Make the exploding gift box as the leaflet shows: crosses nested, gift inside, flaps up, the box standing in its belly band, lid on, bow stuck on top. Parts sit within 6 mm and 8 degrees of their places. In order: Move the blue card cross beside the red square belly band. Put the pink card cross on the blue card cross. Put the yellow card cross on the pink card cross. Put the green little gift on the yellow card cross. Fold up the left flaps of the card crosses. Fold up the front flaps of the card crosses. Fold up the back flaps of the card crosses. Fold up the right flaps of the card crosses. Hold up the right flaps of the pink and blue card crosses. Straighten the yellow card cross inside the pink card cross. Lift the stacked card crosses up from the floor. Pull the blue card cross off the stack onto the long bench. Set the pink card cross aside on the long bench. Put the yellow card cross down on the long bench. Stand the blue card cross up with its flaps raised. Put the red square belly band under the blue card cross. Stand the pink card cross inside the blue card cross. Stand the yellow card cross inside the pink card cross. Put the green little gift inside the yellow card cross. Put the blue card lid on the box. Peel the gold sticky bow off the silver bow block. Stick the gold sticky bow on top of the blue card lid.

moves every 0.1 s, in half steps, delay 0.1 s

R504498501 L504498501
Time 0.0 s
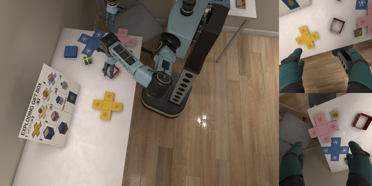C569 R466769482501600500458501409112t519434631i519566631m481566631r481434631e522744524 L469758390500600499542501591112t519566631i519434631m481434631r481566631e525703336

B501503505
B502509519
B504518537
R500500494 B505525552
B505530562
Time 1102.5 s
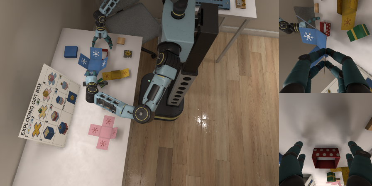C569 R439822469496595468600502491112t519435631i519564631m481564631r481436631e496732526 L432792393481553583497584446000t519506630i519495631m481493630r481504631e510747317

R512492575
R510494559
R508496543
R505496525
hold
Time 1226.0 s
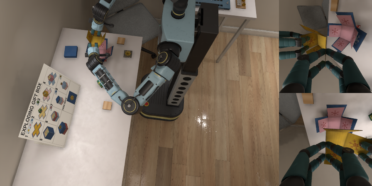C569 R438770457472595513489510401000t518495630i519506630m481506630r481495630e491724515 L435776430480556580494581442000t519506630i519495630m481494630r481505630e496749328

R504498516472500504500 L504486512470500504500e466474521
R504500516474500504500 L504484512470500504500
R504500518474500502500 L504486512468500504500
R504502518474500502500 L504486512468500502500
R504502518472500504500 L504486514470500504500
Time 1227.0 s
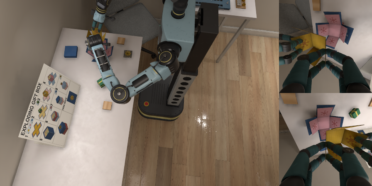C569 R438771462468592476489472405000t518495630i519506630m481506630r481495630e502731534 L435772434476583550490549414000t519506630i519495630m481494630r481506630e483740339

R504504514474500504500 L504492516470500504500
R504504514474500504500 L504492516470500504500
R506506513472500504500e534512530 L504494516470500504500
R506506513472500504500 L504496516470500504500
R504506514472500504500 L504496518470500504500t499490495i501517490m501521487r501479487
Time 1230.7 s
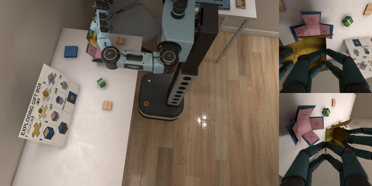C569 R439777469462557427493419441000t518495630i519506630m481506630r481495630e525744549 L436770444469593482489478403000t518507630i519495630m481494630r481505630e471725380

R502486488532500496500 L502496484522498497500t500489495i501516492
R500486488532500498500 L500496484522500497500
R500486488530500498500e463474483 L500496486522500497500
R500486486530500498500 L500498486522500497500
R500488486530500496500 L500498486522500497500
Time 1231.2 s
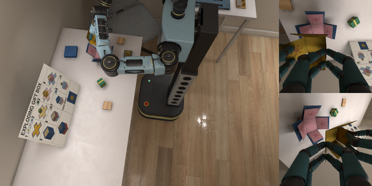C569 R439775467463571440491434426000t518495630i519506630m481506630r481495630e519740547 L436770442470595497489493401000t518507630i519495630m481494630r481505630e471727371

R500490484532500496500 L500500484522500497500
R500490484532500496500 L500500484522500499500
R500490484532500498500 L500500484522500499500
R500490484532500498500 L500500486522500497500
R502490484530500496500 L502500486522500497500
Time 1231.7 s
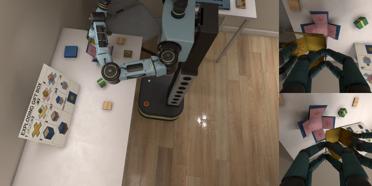C569 R439773465465584457490451413000t518495630i519506630m481506630r481495630e511735542 L436770440471595512489509401000t518507630i519495630m481494630r481506630e472730361

R500490484530500496500 L500500488522500497500
R500492486528500496500 L502502488520500497500
R500494486526500496500 L501500490518500498500
R503494490520500499500 L501502492514500498500
R503496492516500498500 L501500496512500498500
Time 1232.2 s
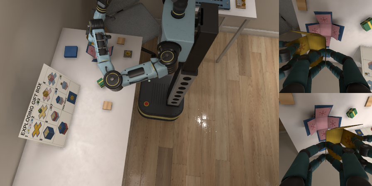C569 R438771462468591475489470405000t518495630i519506630m481506630r481495630e503731535 L435770437473593525489523403000t518506630i519495630m481494630r481506630e475733353

hold
hold
R502498500
hold
hold
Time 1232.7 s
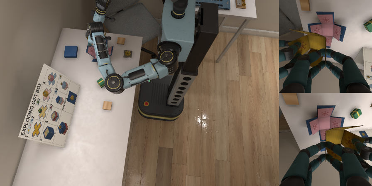C569 R438771461469593482488477403000t518495630i519506630m481506630r481495630e500730532 L435770437474592530489528405000t518507630i519495630m481494630r481505630e476734351

hold
hold
R502498502
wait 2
Lt501489495i500516491m500520488
R502500500
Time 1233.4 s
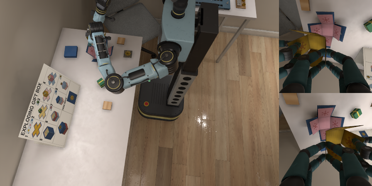C569 R438771461469593482488477403000t518495630i519506630m481506630r481495630e501730532 L435770437474592530489528405000t518506630i519495630m481494630r481506630e476734351

hold
hold
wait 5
R504506499 L504506501
R504514501 L504514501498498500500
R504526501500498502500 L504526501
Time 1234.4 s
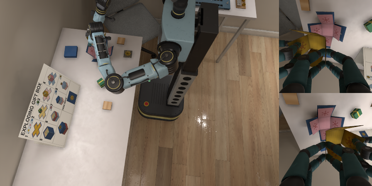C569 R438772461469593482488477403000t518495630i519506630m481506630r481495630e501730532 L435771437474592530489528405000t519506630i519495630m481494630r481506630e476734351

R502534502 L504534499496496501500
R502540502500496500500 L506540501496496503500
R502542500 L506542501494496501500
R504542499 L506542501
R504544499498498500500t500513494i500479488m500481489 L506542501494498501500
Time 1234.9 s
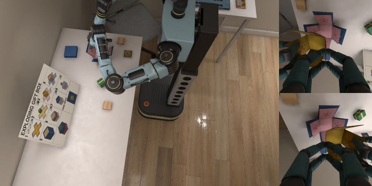C569 R438779462469593481490477403000t518495630i519506630m481506630r481495630e502733533 L436779437473593527492525404000t519506630i519495630m481494630r481506630e476737352

R502544500498496500500e504512501 L506542501496498501500
R502544500 L508544501496498501500
R502542498 L506542499
R504542497 L504542499498498500500
R504540497 L504542499
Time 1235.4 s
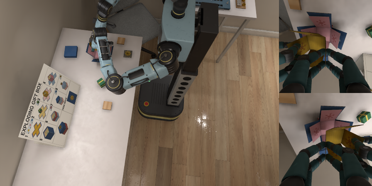C569 R438788461469593480492476403000t518495631i519506630m481506630r481495630e502736533 L437787438473593524493523403000t519506630i519495630m481494630r481506630e476740353

R504542499 L504542499
R504544499 L504542499
R504544501 L504542499
R502544500 L502542500
R502542502 L502542500
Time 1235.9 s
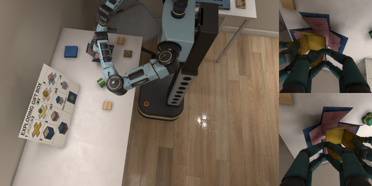C569 R439797461469593480492476403000t518495631i519506630m481506630r481495630e503740532 L437796438473593523493522403000t519506630i519495630m481494630r481505630e478744354

R502540500 L502540500
R504534499 L502534500e502508502
R504524499 L502526500
R504518497 L502518498
hold
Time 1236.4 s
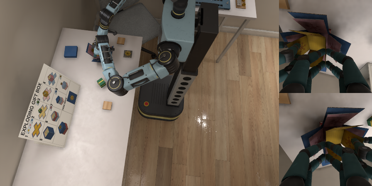C569 R439805461469593480492476403000t518495631i519506630m481506630r481495630e504743531 L437804438473593523493522403000t519506630i519495630m481494630r481505630e478747354

L502504498
R502500500
L502500500
hold
hold
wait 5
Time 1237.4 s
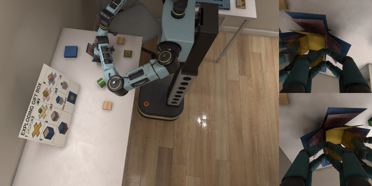C569 R439806461469593480492476403000t518495631i519506630m481506630r481495630e504744531 L437805438473593523493522403000t519506630i519495630m481494630r481505630e479747354

hold
R502500500 L502500500
R502502500 L502502500
R502504500e498504498 L502506500e498506502
R502508500 L502508500
R502508500e498508498 L502508500e498512500
R502510500 L502508500
R502510500e498512498 L502510500e500514500
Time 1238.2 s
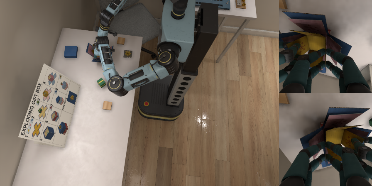C569 R439807461469593480492476403000t518495631i519506630m481506630r481495630e504745531 L437806438473593523493522403000t519506630i519495630m481494630r481505630e478748354

R502510500 L502510500
R502510500e498512498 L502510500i501517491m501520489r501479488e500512502
L502508500
R502506500
L502502500
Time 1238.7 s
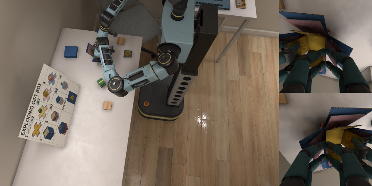C569 R439809461469593480492476403000t518495631i519506630m481506630r481495630e504747531 L437809438473593523493522403000t519506630i519495630m481494630r481505630e478750354

hold
hold
Lt499488494i501517490r501479487
Rt500514493
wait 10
Rt500513493i500481489m500482490r500517490 Lt500489494i501516491m501519489r501480488
Rt500507497i500490496m500491496r500508496 Lt500495497i500508496m500509495r500490495
Rt500499500i500501500m500501500r500499500 Lt500501500i500499500m500499500r500501500
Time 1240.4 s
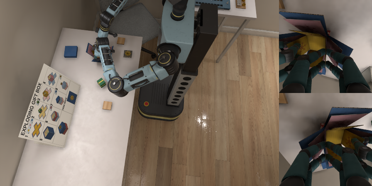C569 R439810461469593480492476403000t518495631i519506630m481506630r481495630e504747531 L437809438472593523493522403000t518506630i519495630m481494630r481505630e478751354

Rt500498500i500502500m500502500r500498500 Lt500502500i500498500m500498500r500502500
Rt500496500i500504500m500504500r500496500 Lt500502500i500498500m500498500r500503500
hold
Li500499500r500501500
Rt500498500i500501500
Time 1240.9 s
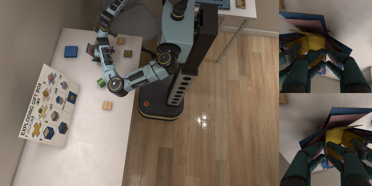C569 R439810461469593480492476403003t518491631i519511631m481510630r481490630e504747531 L437809438473593523494522403001t518509630i519492630m481491630r481509630e478751354

Rt500498500 Li500498500m500499500r500501500
Rr500499500 Lt500501500i500498500m500498500
Lt501502501i500498501m500498501r500502501
Li500498501
Rm500501500
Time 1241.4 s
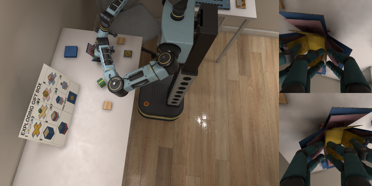C569 R439810461469593480492476403006t518489631i519511631m481511630r481489630e504747531 L437809438473593523494522403004t518510630i519490631m481490631r481510631e478751354

Rm500501501r500499501 Lm500499500r500501500
hold
hold
R504496501 L502498498
R503494504 L501496494
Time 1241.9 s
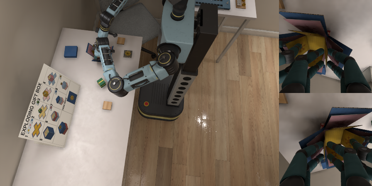C569 R439810461469593480492476403006t518489631i519511631m481512631r481488631e504747531 L437809438473593523494522403006t519511631i519489631m481489631r481511631e478751354

R503490506 L501492492
R503488508 L501488490
R503486510 L501486490
R504486512 L500486488
R504488514 L500488486
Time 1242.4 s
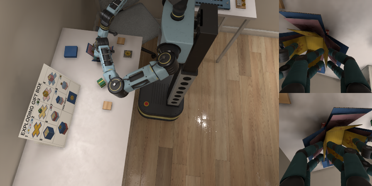C569 R439808463469593480492476403006t518489631i519511631m481512631r481488631e504746532 L437807436472593523493522403006t519511631i519489631m481488631r481511631e479750353

R504488514 L500488486
R504488514 L500488486
R504488514 L500486488
R504486514 L500486488
R504486512 L500486488
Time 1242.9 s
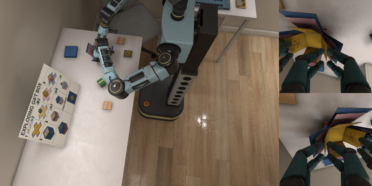C569 R439806466469593480492476403006t518489631i519511631m481512631r481488631e506745535 L436805433473593523494522403006t519511631i519489631m481488631r481511631e479749350

R502484512 L500486488
R501486510 L501484490
R501484508 L501484490
R503484508 L501484492
R505484507 L501484490
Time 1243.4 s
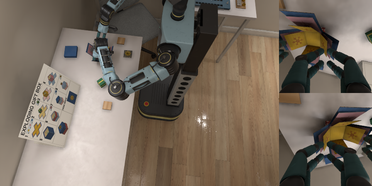C569 R439803468469593480492476403006t518489631i519511631m481512631r481488631e507744536 L436802431473593523493522403006t519511631i519489631m481488631r481511631e480748348

R505486507 L501482492
R505486507 L501484492
R503486508 L501486492
R503488506 L501490494
L501492494
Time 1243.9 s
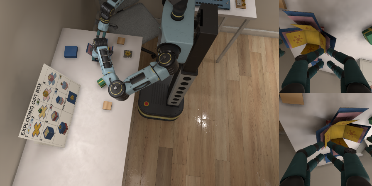C569 R440800470469593480492476403006t518489631i519511631m481512631r481488631e508743538 L436799430473593523494522403006t519511631i519489631m481488631r481511631e480746347

hold
hold
hold
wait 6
R505492495496504499500t500488500i500512501m500512500r500489500 L501496496
R511486492492510497500t500476500i500524501m500524500r500477500 L501490492
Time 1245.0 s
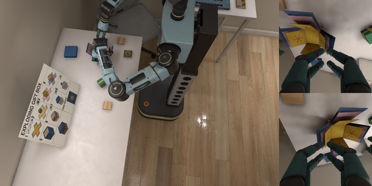C569 R440799470469593480492476403007t518488631i519511631m481512631r481488631e508742538 L436798429473593523494522403006t519511631i519489631m481488631r481511631e480746346

R519476489485518494500t500473500i500527500m500527500r500473500 L502484484
R526470486481526491500 L501480480
R530466484478530489500i500511499 L501478476
R532466480476530487500 L499478476
R530468480476530487500 L496478474
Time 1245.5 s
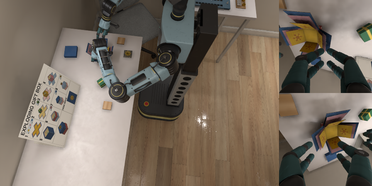C569 R444794467470592473476466409063t518460631i519539631m481539632r481460632e509742540 L435795426472593523493522403006t519511631i519489631m481488631r481511631e481745344

R528468482476530487500 L497480476
R530468482476530487500 L497480476
R528468480476530487500 L497480476
R527474476474530487500 L496478474
R524480468474530487500 L497478476
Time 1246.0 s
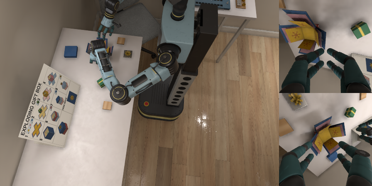C569 R450788463472589464454455424065t518460631i519540631m481540631r481460632e512742542 L434791421472593523494522403006t519511631i519489631m481488631r481511631e482743340

R521490463476530489500 L497478476
R516496457476530489500 L497480476
R514504454476530489500 L498480474
R513508450474530487500 L498482474
R513510450474532487500 L498482474
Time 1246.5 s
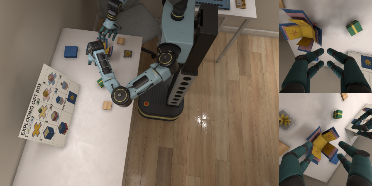C569 R453786455470584456435448444065t518460631i519540631m481540631r481460632e513745542 L433787416472593523493522403006t519511631i519489631m481488631r481511631e484741336

R513512448474532487500e492522485 L500484474
R513510446476530489500 L500486472
R513510446476530489500 L498488472
R513508446476530489500 L496486470
R513508448474530489500 L496486470
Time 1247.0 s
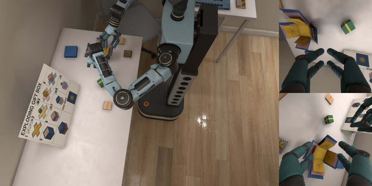C569 R455789443467579448421447470065t518460631i519540631m481540631r481459632e511750538 L433784410472593523494522403006t519511631i519489631m481488631r481511631e486739333

R513508448474530489500 L496488468
R513510450474532489500 L495488466
R513510450476532489500 L495490466
R513510450476532487500 L497490466
R513510448476530489500 L498490468
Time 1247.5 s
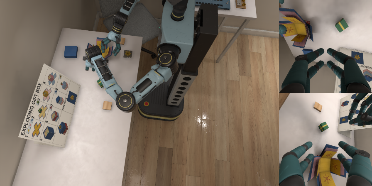C569 R457791433461572443413451497065t518460631i519540631m481540631r481459632e511758533 L431782403473593523493522403006t519511631i519489631m481488631r481511631e489738329

R513510448474530489500 L498490470
R513510448474530489500 L498492472
R513510450474530489500 L498492470
R513512450476530489500 L498492470
R509514450476532489500e514546454 L498490470
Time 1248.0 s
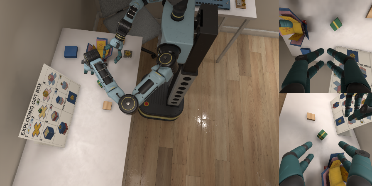C569 R460793421454566440411460524065t518460631i519540631m481540631r481459632e512767525 L431780397473593523493522403006t519511631i519489631m481488631r481511631e492737325

R507520451476532489500 L498492470
R504526453474532489500 L498494470
R498538458474530489500 L498494470
R491546463476530489500 L498494472
R485554466476530489500 L498492472
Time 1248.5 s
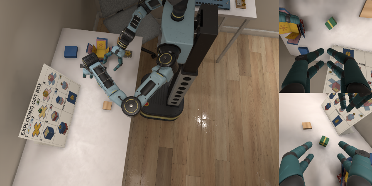C569 R460798411446560441417474549065t518460631i519540631m481540631r481459632e516777515 L430779390473593523493523403006t519511631i519489631m481488631r481511631e495736322

R482560468476530489500 L496492472
R478564469476530489500 L496490470
R478564471476528489500e533532445 L498490470
R478558475479526491500 L498490472e513488488
R483550478483524492500 L499492476
